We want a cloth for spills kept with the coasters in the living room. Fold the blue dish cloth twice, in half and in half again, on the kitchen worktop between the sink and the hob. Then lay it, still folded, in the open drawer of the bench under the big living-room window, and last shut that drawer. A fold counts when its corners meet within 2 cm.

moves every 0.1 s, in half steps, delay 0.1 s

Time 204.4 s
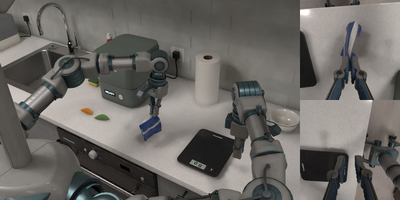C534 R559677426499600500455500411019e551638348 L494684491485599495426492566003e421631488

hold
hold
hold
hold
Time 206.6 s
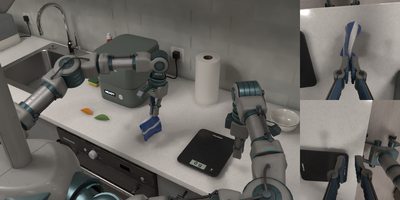C534 R559677426499600500455500411019e551638348 L494684491485599495426492566003e421631488

hold
hold
hold
hold
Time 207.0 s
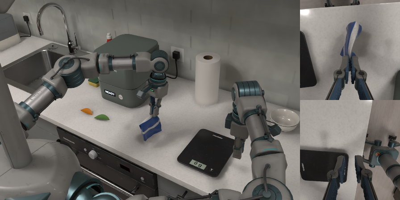C534 R559677426499600500455500411019e551638348 L494684491485599495426492566003e421631488

hold
hold
hold
hold
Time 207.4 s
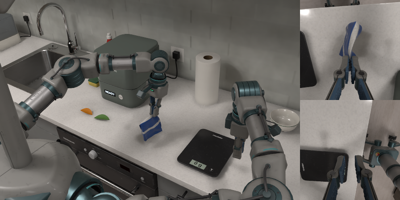C534 R559677426499600500455500411019e551638348 L494684491485599495426492566003e421631488

hold
hold
hold
hold
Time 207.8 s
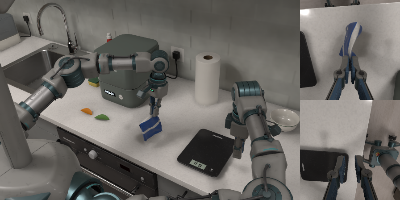C534 R559677426499600500455500411019e551638348 L494684491485599495426492566003e421631488

hold
hold
hold
hold
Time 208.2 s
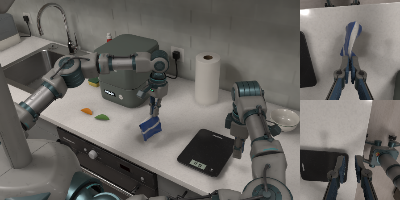C534 R559677426499600500455500411019e551638348 L494684491485599495426492566003e421631488

hold
hold
hold
hold
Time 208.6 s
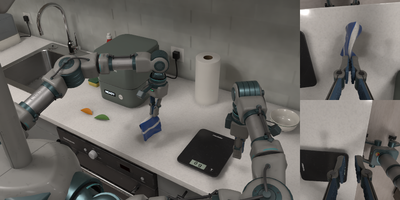C534 R559677426499600500455500411019e551638348 L494684491485599495426492566003e421631488

hold
hold
hold
R491498506506506502500 L488496499
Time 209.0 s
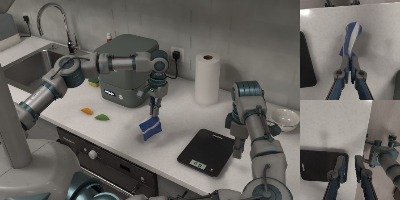C534 R559677426499600500455500411019e551638348 L494684491485599495426492566003e421631488

R484498516512514504500 L481494499500498500500
R476500522516520504500 L476490500
R471502526521524505500 L471490499498498499500
R472502529523526506500 L470490498497496500500
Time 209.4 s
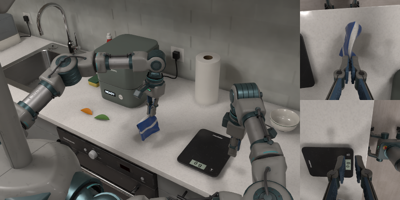C534 R555678430497599512443508418019e551639346 L490683491485599495425492565003e417630490

R472502529523526506500 L468490497497496500500
R472502529524526508500 L468490499
R471502531524526508500 L468490499500496500500
R471500531524526508500 L470488498e485492507
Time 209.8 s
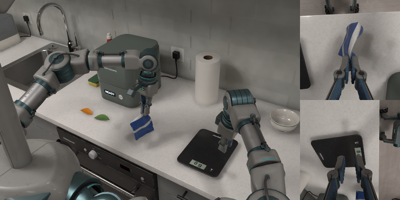C534 R550679437495596529427517434019e551642342 L484682491485599494423493563003e411628494

R472502529523526506500 L470488498499496502500e482488504
R472502529523528506500 L468490499
R473502530524528508500 L468490499497496500500
R473502530525526506500 L471490499
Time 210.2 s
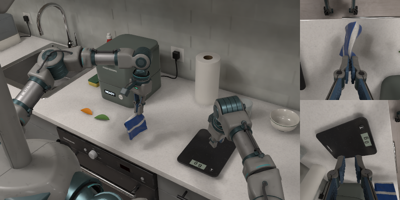C534 R544680444498589546414522454019e551644340 L478680491485599493421493561003e405626496

R472502529524526505500 L470490498500498500500
R473502527523526506500 L468490499500496500500
R473502527524526508500 L468490499
R475502528523526506500e502504504 L471490499497496500500
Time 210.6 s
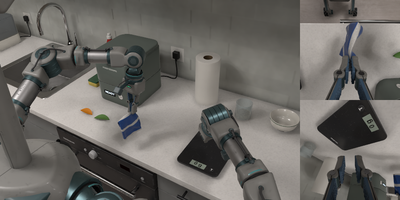C534 R539682450505580560406524476019e551646339 L472678491486599492420493559003e399625498

R473500530523526506500e503500510 L470490498
R472500529525526506500 L468490499499496502500
R472502529524526505500 L468490499
R472500529523526506500 L470490498499496502500
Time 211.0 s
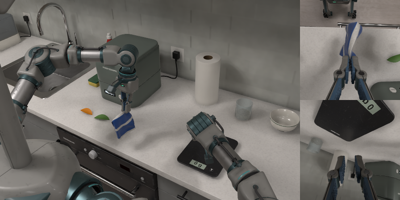C534 R533683456514569571402521499019e552646343 L466677491485598491418493557003e393624499

R472500529524526508500 L471490499
R473502527524526508500 L471490499498498499500
R473502527523528506500 L470490498498496499500
R473500527524528505500 L470488498
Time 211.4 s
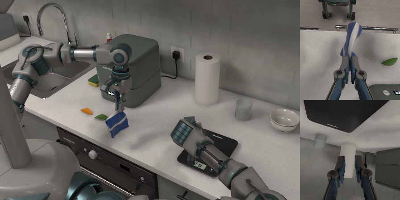C534 R528684463526558578403514521019e553649351 L460675490486598490417494555003e387624500

R472500529525526506500 L470488501499496502500e479494502
R475502528524526508500 L471490499e477492501
R474502526523526506500 L471492499498496499500
R478500521519522504500 L474492499
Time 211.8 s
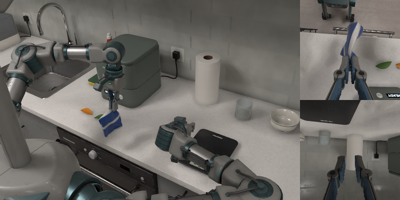C534 R523685469539546580409504542019e553654364 L454674490486598489416494553003e381622501

R482498514515516503500 L481492499499498502500
R490498507 L490494497
hold
hold
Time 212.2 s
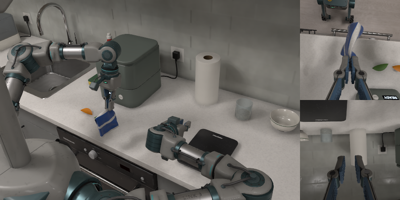C534 R521685471544541580412499548019e552657370 L452673490485598488415494553003e379622501

hold
hold
R498496499
L498498499
